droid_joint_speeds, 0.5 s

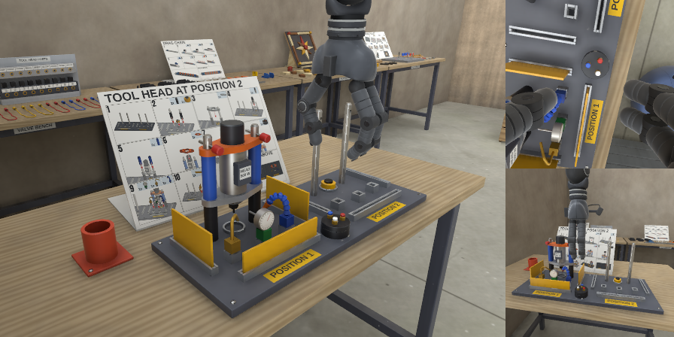R joints 117 36 -121 118 -69 10 -27, 680 -185 1006, 4 -3 -100, -96 -28 -3, 64, tips 0 -44 176, 15 43 178, -15 43 178. Torso joints 712. Base. Camera 180 290 1213, 80 -48 -36, -51 -86 0

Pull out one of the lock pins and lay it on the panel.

[0.13, -0.59, 0.11, -0.03, -0.24, -0.11, -0.58, 0.58, 0.000, 0.000, 0.000, 0.000, 0.000, 0.000, 0.000, 0.000, 0.000, -0.001, 0.000, 0.000, -0.002]
